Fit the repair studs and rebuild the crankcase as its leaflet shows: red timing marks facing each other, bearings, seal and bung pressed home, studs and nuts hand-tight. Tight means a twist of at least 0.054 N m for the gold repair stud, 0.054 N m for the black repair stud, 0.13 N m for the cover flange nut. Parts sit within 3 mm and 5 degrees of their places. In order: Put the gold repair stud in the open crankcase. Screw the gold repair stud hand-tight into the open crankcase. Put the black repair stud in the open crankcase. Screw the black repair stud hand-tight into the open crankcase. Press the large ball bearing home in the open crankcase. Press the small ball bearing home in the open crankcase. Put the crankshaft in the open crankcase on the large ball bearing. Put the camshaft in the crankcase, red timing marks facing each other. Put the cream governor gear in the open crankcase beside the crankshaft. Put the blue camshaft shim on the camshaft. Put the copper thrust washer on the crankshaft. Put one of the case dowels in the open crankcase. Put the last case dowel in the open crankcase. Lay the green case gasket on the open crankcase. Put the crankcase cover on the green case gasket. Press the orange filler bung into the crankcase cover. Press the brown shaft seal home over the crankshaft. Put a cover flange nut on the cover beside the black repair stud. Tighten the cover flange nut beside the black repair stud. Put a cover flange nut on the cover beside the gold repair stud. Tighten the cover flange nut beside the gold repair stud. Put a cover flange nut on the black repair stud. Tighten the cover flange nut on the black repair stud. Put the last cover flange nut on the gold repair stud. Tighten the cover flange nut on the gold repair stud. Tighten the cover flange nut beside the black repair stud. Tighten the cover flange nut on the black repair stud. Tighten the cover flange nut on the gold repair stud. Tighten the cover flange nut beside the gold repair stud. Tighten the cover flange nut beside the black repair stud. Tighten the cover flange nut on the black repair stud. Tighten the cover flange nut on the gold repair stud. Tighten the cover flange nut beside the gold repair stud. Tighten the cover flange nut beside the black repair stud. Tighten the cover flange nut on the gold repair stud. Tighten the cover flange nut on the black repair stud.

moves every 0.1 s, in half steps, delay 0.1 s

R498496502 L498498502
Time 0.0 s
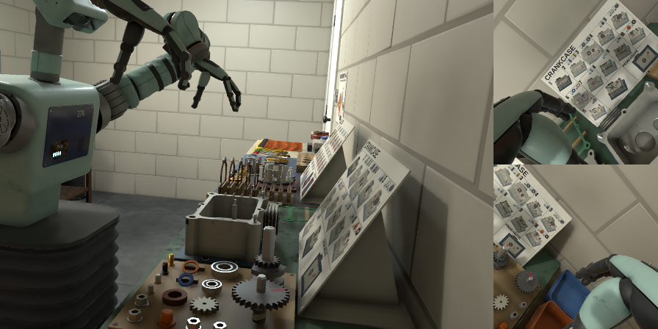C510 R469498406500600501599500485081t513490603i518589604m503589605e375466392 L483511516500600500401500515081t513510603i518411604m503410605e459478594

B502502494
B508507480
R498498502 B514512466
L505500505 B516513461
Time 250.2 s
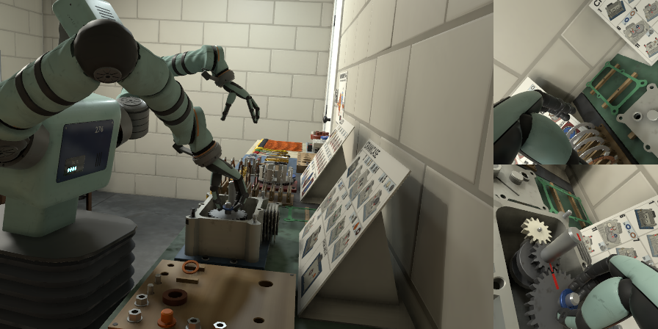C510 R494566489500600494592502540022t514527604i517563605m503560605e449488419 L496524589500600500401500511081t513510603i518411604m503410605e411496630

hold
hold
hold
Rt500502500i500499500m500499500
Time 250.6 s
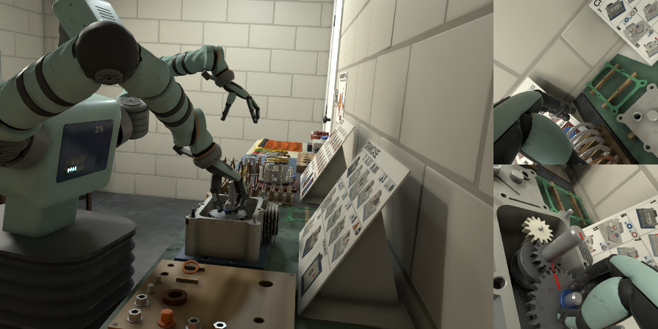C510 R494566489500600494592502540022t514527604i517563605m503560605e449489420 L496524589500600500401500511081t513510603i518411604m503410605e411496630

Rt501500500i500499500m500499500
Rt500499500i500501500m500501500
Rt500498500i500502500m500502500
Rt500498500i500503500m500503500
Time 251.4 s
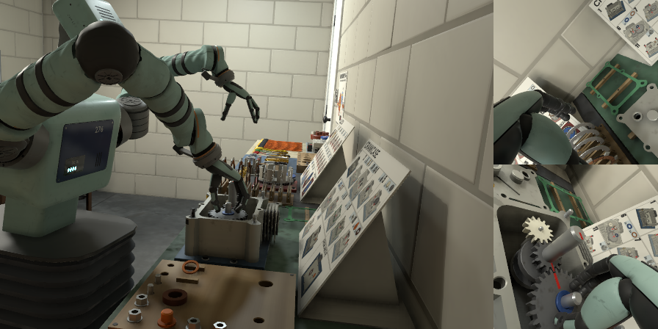C510 R494566489500600494592502540037t514519605i518569606m503566605e449489420 L496524589500600500401500511081t513510603i518411604m503410605e411496630

Ri500498500
Rt500497500
hold
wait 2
R498494498
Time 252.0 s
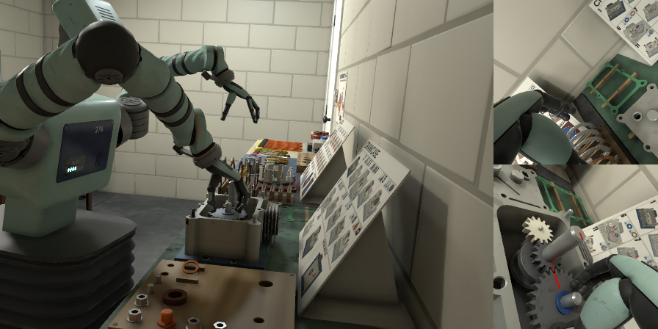C510 R494566489500600494592502540046t513510605i517569606m504569605e449489420 L496524589500600500401500511081t513510603i518411604m503410605e411496630

R498486498
R498482500
R498482500
R496486498
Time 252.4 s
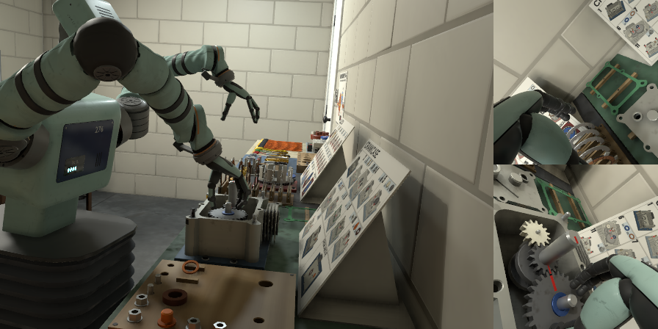C510 R494564490500600494591502540046t513510605i517569606m504569605e448487420 L496524589500600500401500511081t513510603i518411604m503410605e411496630

hold
hold
hold
R497488488504502500500t500494500i500505500m500506500
R492482474510504499500t500492500i500507500m500507500
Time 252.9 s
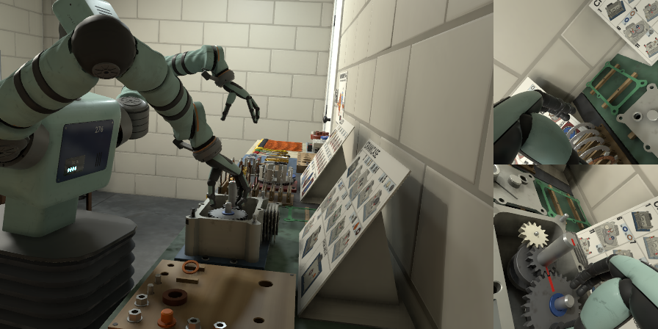C510 R494563490500600494592502540046t513510605i517569606m504569605e448487419 L496524589500600500401500511081t513510603i518411604m503410605e411496630

R484488443518508499500
R476496413528514500500
R473500396534518502500
R472500388536518502500m500501500
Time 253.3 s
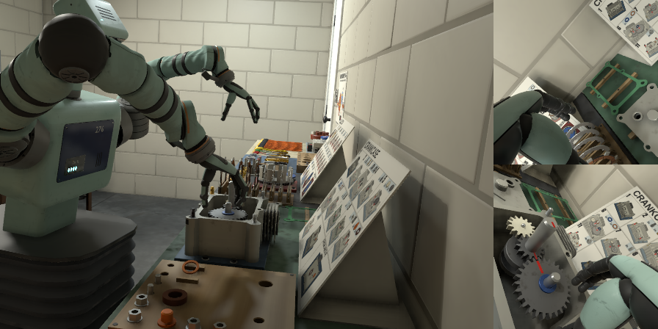C510 R491561478501600508594496534060t513503605i518576606m504575605e439490404 L496524589500600500401500511081t513510603i518411604m503410605e411496630

R472502388534518502500
R473510394532518502500e391532427
R478530419526514502500e421536451
R484550447518508501500e458542471
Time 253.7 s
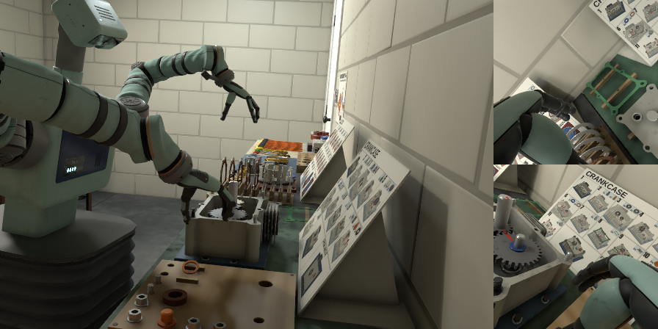C510 R485562455504594534598490518061t513502605i517576606m504576605e415499382 L496524588500600500401500511081t513510603i518411604m503410605e411496630

R492560472508504501500
R495560492502502502500
R496544500
R496524500
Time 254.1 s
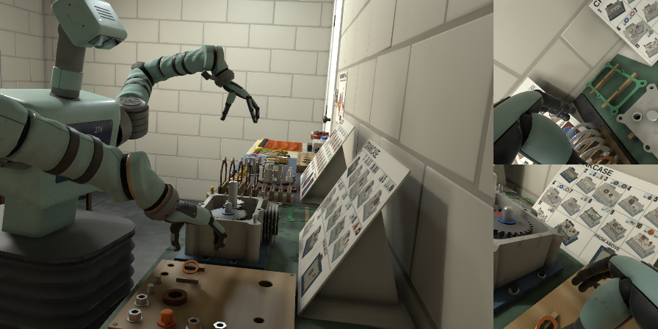C510 R483575448504591542598489514061t513502605i517576606m504576605e411508378 L496524589500600500401500511081t513510603i518411604m503410605e411496630

R496510498
hold
hold
hold
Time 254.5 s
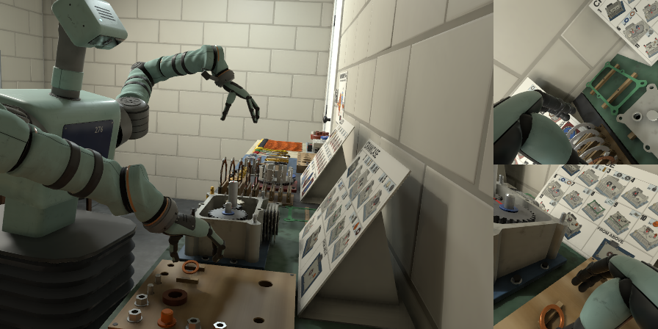C510 R483578448504591542599489513061t513502605i517576606m504576605e411511377 L496524589500600500401500511081t513510603i518411604m503410605e411496630

hold
hold
R498496502
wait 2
R500498500
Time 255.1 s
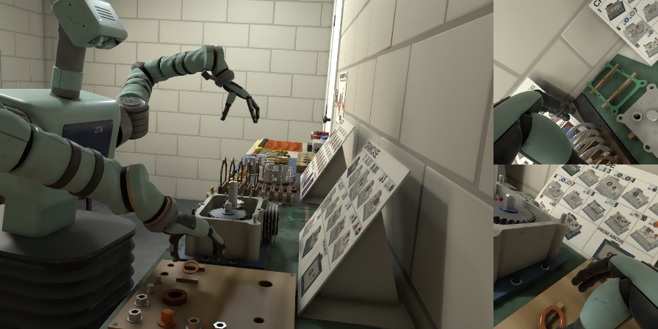C510 R483578448504591542599489513061t513502605i517576606m504576605e412511377 L496524589500600500401500511081t513510603i518411604m503410605e411496630

hold
R498498500
R496502502
R496508504
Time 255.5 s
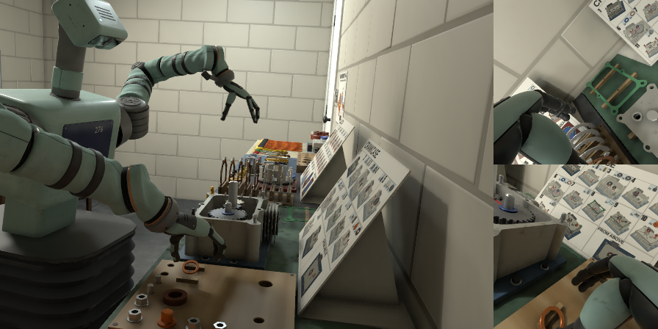C510 R483578448504591541599489513061t513502605i517576606m504576605e412511377 L496524589500600500401500511081t513510603i518411604m503410605e411496630

R498512506
R499516508
R499514508
R498510504
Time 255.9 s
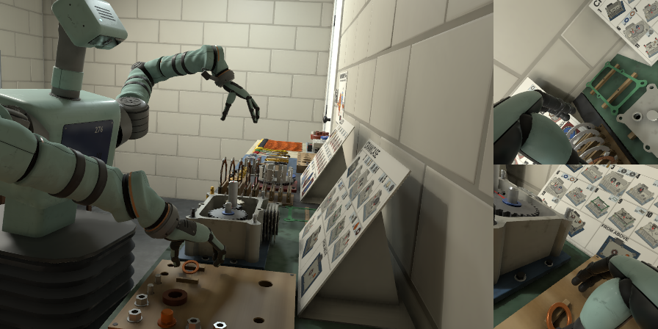C510 R483582450504591541599489513061t513502605i517576606m504576605e413514377 L496524589500600500401500511081t513510603i518411604m503410605e411496630

hold
R496500500
hold
hold
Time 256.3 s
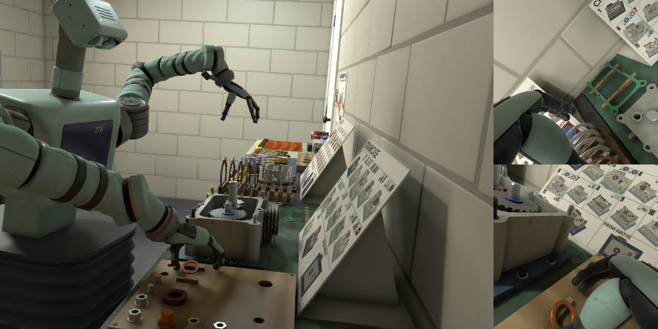C510 R483583450504591542599489513061t513502605i517576606m504576605e414515377 L496524589500600500401500511081t513510603i518411604m503410605e411496630

hold
Rt500506500i500496500m500495500
Rt500511500i500491500m500489500
R498496498t500512500i500490500m500489500
Rt500502500i500501500m500499500
Rt500506499i500497499m500498499
